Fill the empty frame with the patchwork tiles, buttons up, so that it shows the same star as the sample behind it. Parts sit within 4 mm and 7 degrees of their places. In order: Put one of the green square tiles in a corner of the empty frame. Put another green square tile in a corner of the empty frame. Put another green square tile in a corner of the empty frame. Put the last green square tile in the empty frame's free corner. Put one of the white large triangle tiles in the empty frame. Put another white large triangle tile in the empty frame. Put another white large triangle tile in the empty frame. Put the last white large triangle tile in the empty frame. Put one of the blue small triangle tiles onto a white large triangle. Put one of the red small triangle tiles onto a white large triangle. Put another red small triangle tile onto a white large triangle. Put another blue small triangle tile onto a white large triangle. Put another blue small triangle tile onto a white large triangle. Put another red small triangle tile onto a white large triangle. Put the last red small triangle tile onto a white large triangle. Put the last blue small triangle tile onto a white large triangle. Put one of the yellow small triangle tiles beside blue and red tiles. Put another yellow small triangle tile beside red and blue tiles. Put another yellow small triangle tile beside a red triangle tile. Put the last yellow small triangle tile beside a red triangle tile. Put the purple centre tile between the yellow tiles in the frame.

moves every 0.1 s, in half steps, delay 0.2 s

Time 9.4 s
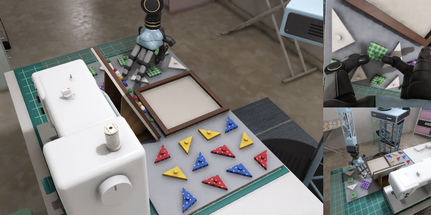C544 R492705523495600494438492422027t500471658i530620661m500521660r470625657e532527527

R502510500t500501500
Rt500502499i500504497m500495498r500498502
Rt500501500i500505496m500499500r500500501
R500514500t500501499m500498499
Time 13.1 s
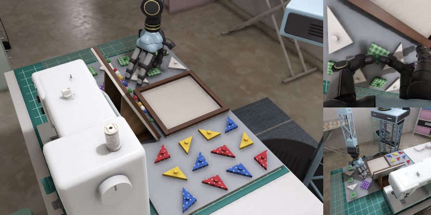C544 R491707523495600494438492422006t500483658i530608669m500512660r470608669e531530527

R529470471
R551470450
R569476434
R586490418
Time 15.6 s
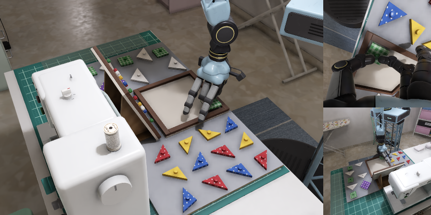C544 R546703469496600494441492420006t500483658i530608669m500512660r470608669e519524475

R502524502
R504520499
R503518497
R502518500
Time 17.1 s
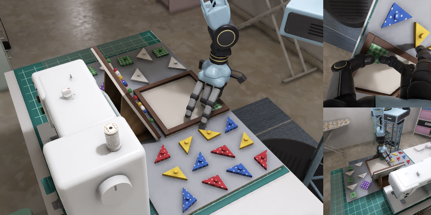C544 R547704469496600494442492419010t500481658i530609668m500514660r470609668e518525475

R466490561t500497500i500510492r500510492
R454496582500498500500
R446500598500496500500i500504497r500504497
R441504607i500503497r500503497
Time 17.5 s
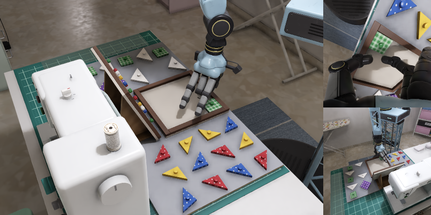C544 R540700480496600494443492418021t500477658i530620661m500521660r470620661e522519486

R439506614498496500500i500505496r500505496
R441510615500496500500
R442512617500496500500
R439510614500496500500
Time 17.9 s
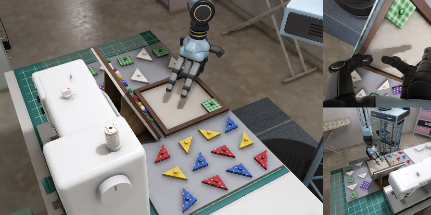C544 R529700502496600493446492416021t500477658i530624657m500521660r470624657e529516509

R439514614
R442518611500496502500
R442516609
R440510609500496502500
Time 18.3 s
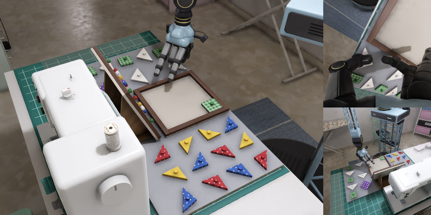C544 R517701524496600493448492415021t500477658i530625657m500521660r470625657e539519531

R442504609
R446504600500496500500
R454508582
R465520563
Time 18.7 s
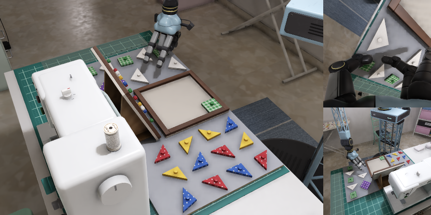C544 R506700546497600493450493413021t500477658i530625657m500521660r470625657e549524549

R475530544500500502500
R486538528
R491536514500498502500
R495532507
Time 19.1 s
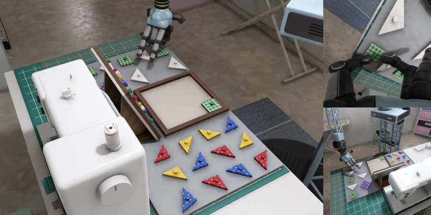C544 R500703556497600493451492413021t500477658i530625657m500521660r470625657e552531556

hold
R500514500
R500510500
hold
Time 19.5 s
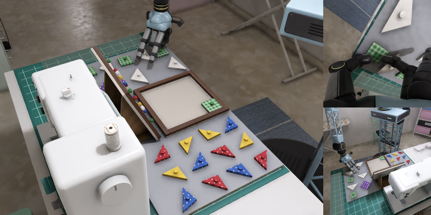C544 R500706557496600493452492413021t500477658i530625657m500521660r470625657e552534556

hold
R498520498t500504500m500497500
R498530498t500505500m500495500
R498530498
Rt500504500m500495500
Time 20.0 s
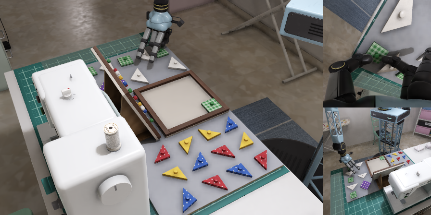C544 R500707557496600493452492413019t500478658i530625657m500520660r470625657e551536556

Rt500503500m500495500
Rt500503500m500495500
Rt500504500m500495500
Rt500500499m500499499
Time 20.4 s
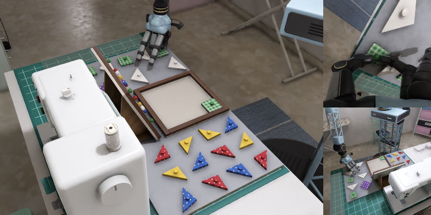C544 R499709557496600493452492413008t500483658i530625657m500514660r470625657e551536556

Rt500500499i500495504m500497498r500495504
Rt500500498i500493506r500493506
Rt500502499i500493506m500496499r500493506
Ri500492506r500492506
R502508500i500493505r500493505
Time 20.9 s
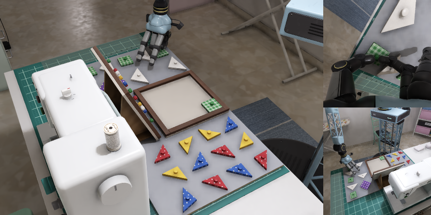C544 R499709557496600493452492413006t500483657i530619662m500512659r470619662e551536556

Ri500494504r500494504
R500508502i500494504r500494504
R500506502t500503499
R500504500
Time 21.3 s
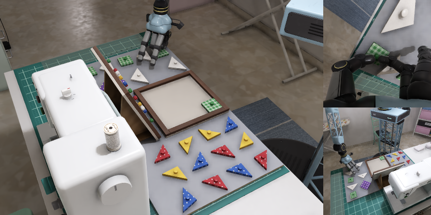C544 R500709557496600493452492413006t500483658i530612667m500512660r470612667e551536556

R500500498
R500496498
R504486491
R512476473
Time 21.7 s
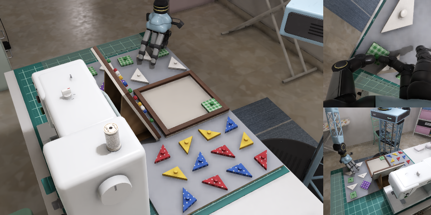C544 R499707557496600493452492413006t500483658i530609669m500512660r470609669e551535556

R524470450
R534474429
R545486415
R552498403
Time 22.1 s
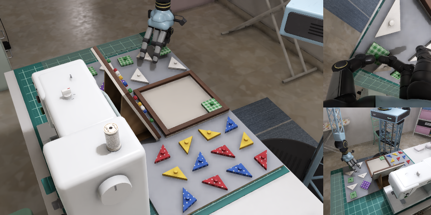C544 R504700548496600494452492413006t500483658i530609669m500512660r470609669e550525550

R557504397
R557506394t500502499i500499501m500496498r500499501
R555508396
R552508403500498498500
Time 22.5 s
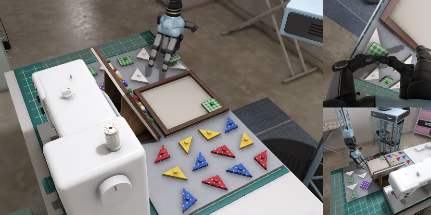C544 R516698525495600493452492413006t500483658i530609669m500512660r470609669e542517535

R547510416
R540512430
R530518448
R519526465
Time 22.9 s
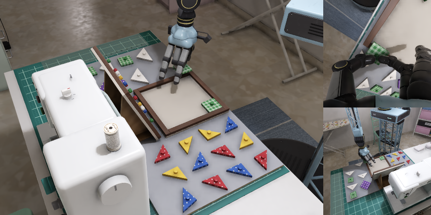C544 R524698509496600493452492412006t500483658i530608670m500512660r470608670e533515518

R510530479
R508528488
R505522495
hold
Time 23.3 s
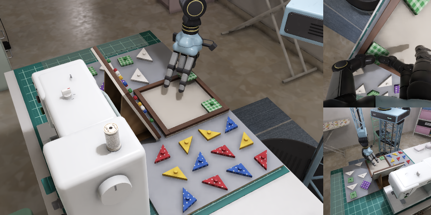C544 R526702505496600493452492412006t500483658i530608670m500512660r470608670e529518512

R500512500
hold
hold
R498512500500502500500
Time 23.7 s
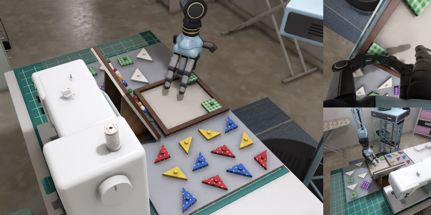C544 R526702505496600493452492412006t500483658i530608670m500512660r470608670e528519512

R496516501
R496522499500502500500
R500526500
R500526502
R499522506
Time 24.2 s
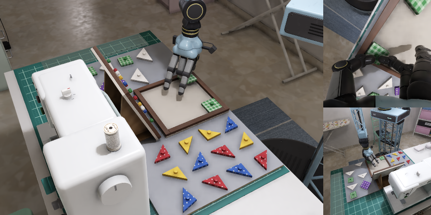C544 R526704505496600493451492413006t500483658i530608670m500512660r470608670e527521512

R499518504
R502516502
R502514500
hold
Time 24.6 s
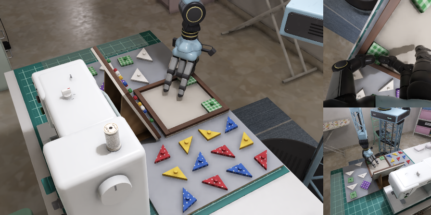C544 R526706506496600493451492413006t500483658i530608670m500512660r470608670e527523512

hold
Rt500501500m500498499
R500510500t500499500m500499500
R500508500m500501500
R500504500
R500494500t500498500m500502500
R498488500t500496500i500507495m500505500r500507495
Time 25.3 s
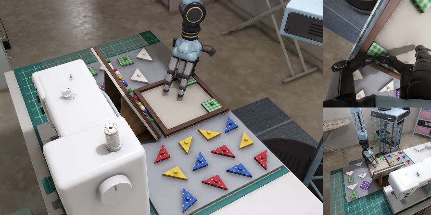C544 R526706506496600493451492413007t500483658i530608670m500513660r470608670e527523512

R483486506500496500500t500493500i500512491m500508500r500512491
R459488511500492500500t500495500i500513490r500513490
R429492524500486500500i500510492r500510492
R407498533500482500500i500506495r500506495
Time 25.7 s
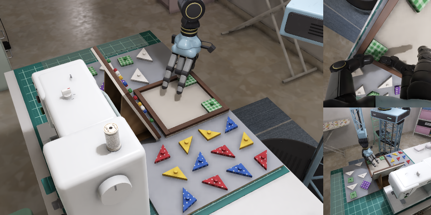C544 R522702507496600493454492412019t500478658i530617663m500520660r470617663e529518513

R389502545500480500500i500504497r500504497
R382506550498478500500e524528575
R379508557498476500500i500501499r500501499e520542573
R380510559498476500500e518552572
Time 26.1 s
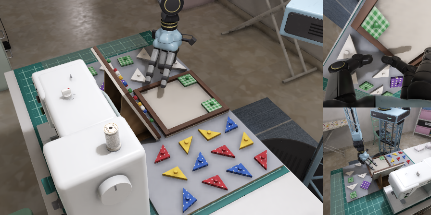C544 R502700515498600493466493406021t500476658i530625657m500521661r470625657e534521526

R377510557500476502500e512560563
R376510552500476502500i500503497r500503497e504566548
R376508539500476502500
R375506527500476502500
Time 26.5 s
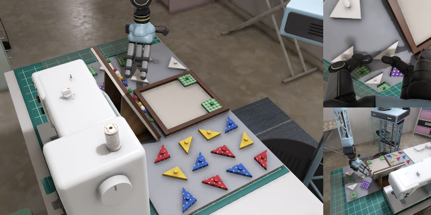C544 R478700526499600492483492402022t500476658i530621660m500521661r470621660e537533538

R370506512500476502500
R365510499500476502500
R368514486500478502500i500504496r500504496
R380514477500478502500
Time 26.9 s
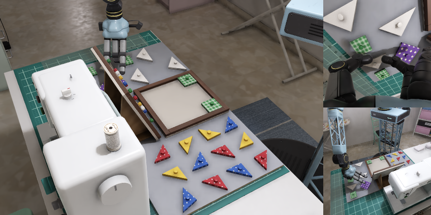C544 R452699530501600491500491400022t500476658i530622660m500521661r470622660e532549539

R406516473502482502500
R429522473503486503500i500503497r500503497
R450534478503490503500
R466538485500494502500
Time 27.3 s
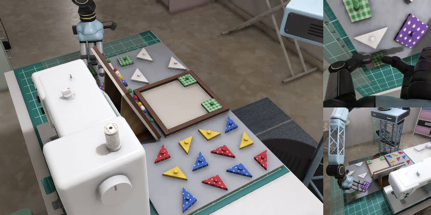C544 R432700526502600492513492401022t500476658i530622660m500521661r470622660e524565530

R481536490
R490528492500498502500i500503497r500503497
R497520497
hold
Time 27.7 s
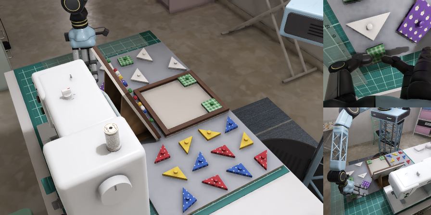C544 R427705523502600492516492402022t500476658i530621661m500521661r470621661e522573525

Ri500503497r500503497
hold
Ri500503497r500503497
R498516498t500504500i500506495m500496500r500506495
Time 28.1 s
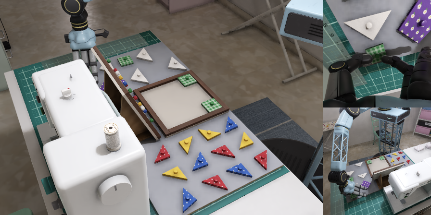C544 R427706523502600492516492402022t500476658i530619662m500521661r470619662e522573525

R497526497t500505500m500494500
R497530495
R499522496t500504500m500494499
R500514498t500503500m500494499
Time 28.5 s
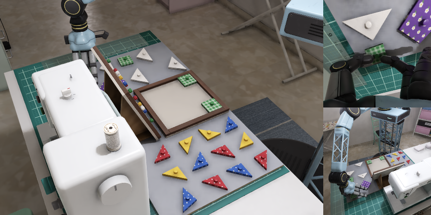C544 R427708522502600492516492402013t500480658i530623658m500517661r470623658e521576524

Rt500503500m500495500
Rt500504500m500495500
Rt500500499m500499499
Rt500501498i500497502m500497498r500497502
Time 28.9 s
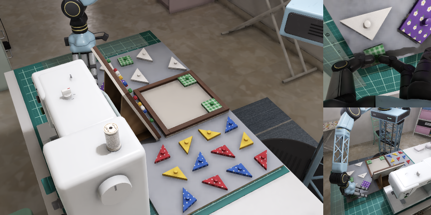C544 R426709522501600492516492402006t500483659i530624658m500512661r470624658e521576524

Ri500495504r500495504
Rt500503499i500494505m500496499r500494505
Ri500497502m500496499r500497502
R500508500
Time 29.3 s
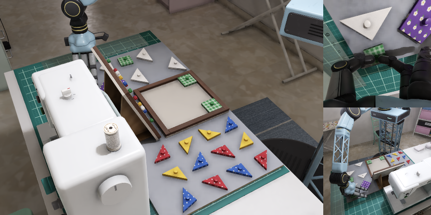C544 R426709522501600492516492402006t500482657i530616664m500512660r470616664e521576524

Ri500501499r500501499
R500508500
R500506500
R500504500
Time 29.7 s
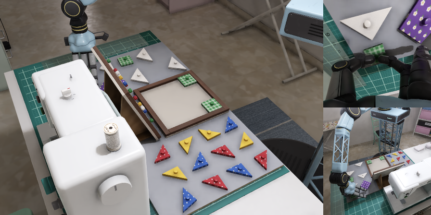C544 R426709522501600492516492402006t500483658i530611668m500512660r470611668e521576524

R500502500
R500498500
R502490502
R518478506
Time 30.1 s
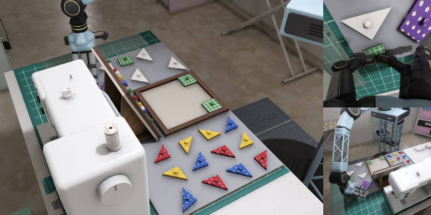C544 R426707522501600492516492402006t500483658i530611668m500512660r470611668e521574524

R537470512
R564468523500502500500
R588474526
R610488525
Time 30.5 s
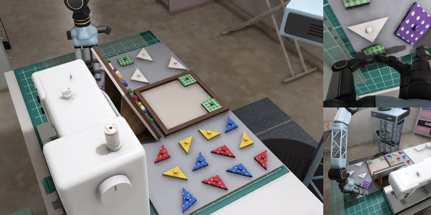C544 R433700524501600493516493402006t500483658i530611668m500512660r470611668e524562530

R624500516
R632506504
R633506491
R628508476500502498500
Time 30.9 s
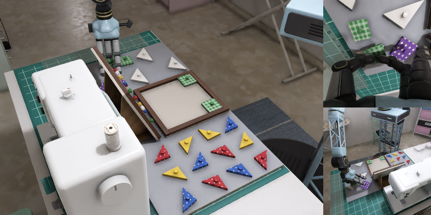C544 R456698528500600493515493401005t500483658i530611668m500512660r470611668e533544539

R621512461
R614512442
R609510429
R601512419
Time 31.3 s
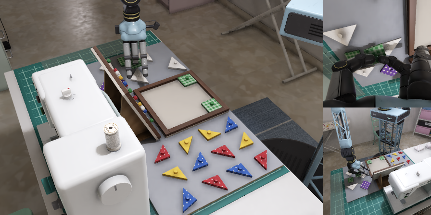C544 R481698520500600493514493401005t500483658i530611668m500512660r470611668e537529537

R593514412500502498500
R583514404
R574512396
R561510393
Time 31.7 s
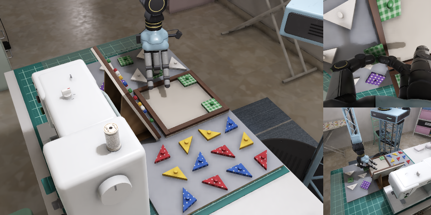C544 R500698503500600493513493401005t500483658i530611668m500512660r470611668e532520521

R548510391500500498500
R533508386
R523508380500502498500
R512508379
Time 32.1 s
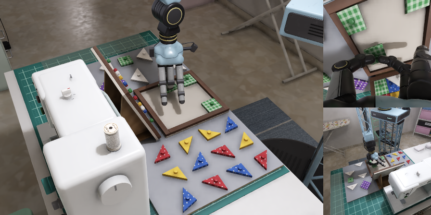C544 R510698481501600492513492401005t500483658i530611668m500512660r470611668e525516497

R506510386
R497512402
R493514420
R492520442
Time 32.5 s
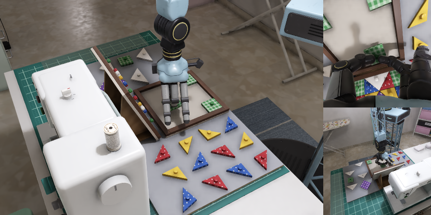C544 R511698459501600492512492401005t500483658i530611668m500512660r470611668e522516474

R495526460
R497528478t500502499m500495497
R497524488
R499518496
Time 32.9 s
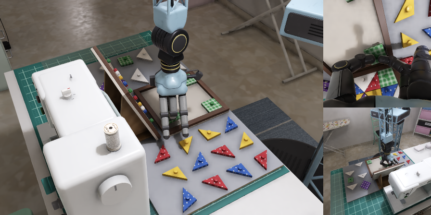C544 R510701449501600492512492401005t500483658i530611668m500512660r470611668e521519466

hold
hold
hold
R498514502
R498520502
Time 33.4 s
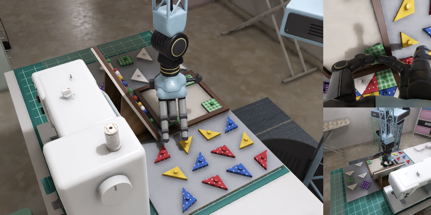C544 R510702449501600492512492401005t500483658i530611668m500511660r470611668e520520466

R498526502
R500526500
R501524496
R501522494
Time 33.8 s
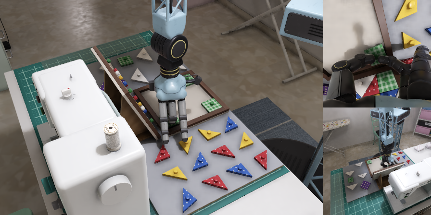C544 R509705449501600492512492401005t500483658i530611668m500511660r470611668e519522465

R499522494
R500522498
hold
hold
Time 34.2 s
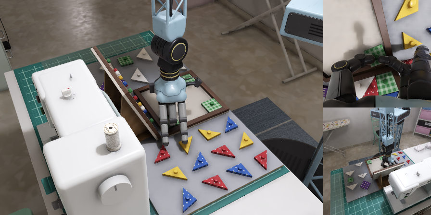C544 R509706448501600492512492401006t500482657i530611668m500512659r470611668e519523464

hold
R502518498
hold
R502518498500498500500
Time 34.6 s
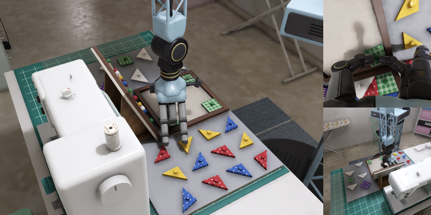C544 R509706448501600492512492401006t500482657i530611668m500512659r470611668e519523464

hold
R502518498
hold
R502520500
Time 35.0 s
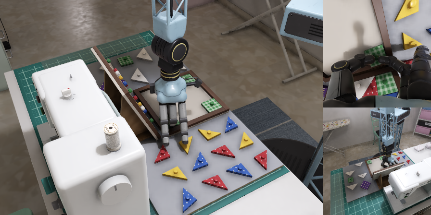C544 R510706448501600492513492401006t500482657i530611668m500512659r470611668e519523463

hold
hold
hold
R500518500
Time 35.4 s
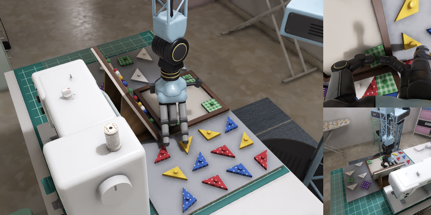C544 R510706448501600492513492401006t500482657i530611668m500512659r470611668e519523463

R500514500
R500512498
R502508498
R500502498
R500496500
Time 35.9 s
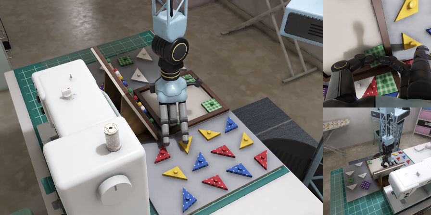C544 R510706448501600492513492401006t500482657i530611668m500512659r470611668e519523463

R500494500
R502496500
R502502500
hold
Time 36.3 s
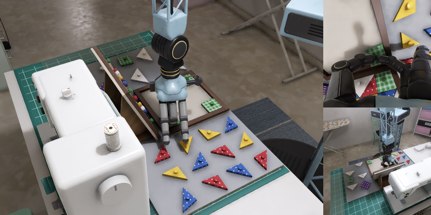C544 R510703448501600492513492401005t500482658i530611668m500511659r470611668e520520464

hold
hold
R500512502500506500500
R501516506500512500500
R501522506500510500500
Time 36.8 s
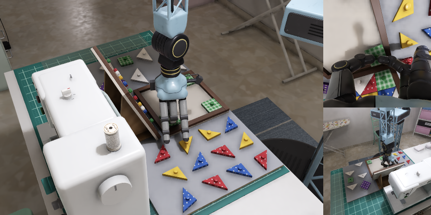C544 R510702448501600492513492401005t500482658i530611668m500511659r470611668e520520464

R500526502
R499526496
R499524494m500497499
R499522494
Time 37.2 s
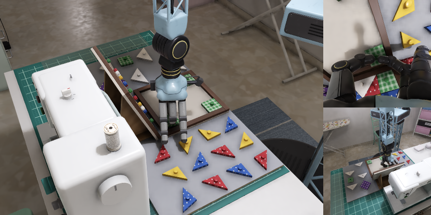C544 R510705449501600492507492401005t500482658i530611668m500511660r470611668e519522463

R500522498
hold
R500520498
hold
